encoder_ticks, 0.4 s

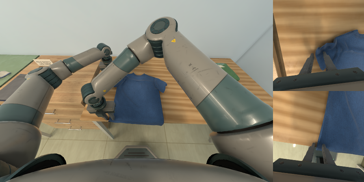R joints 101 -16 -114 107 -85 64 -61, 354 170 15, 1 -6 -100, 0 -100 6, 32. L joints 73 31 -75 82 77 -92 51, 692 194 21, 0 -5 -100, 6 -100 5, 41. Torso joints 655. Base. Head 0 52. Camera 132 2 574, 62 0 -79, 0 -100 0
3202,1861,751,3262,1076,2775,1355,32,2881,2403,1195,2976,2920,1005,2631,41,655,0,0,2048,2047,2635

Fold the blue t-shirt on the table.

3198,1860,747,3261,1072,2773,1356,32,2876,2402,1193,2973,2916,1011,2629,41,655,0,0,2048,2047,2635
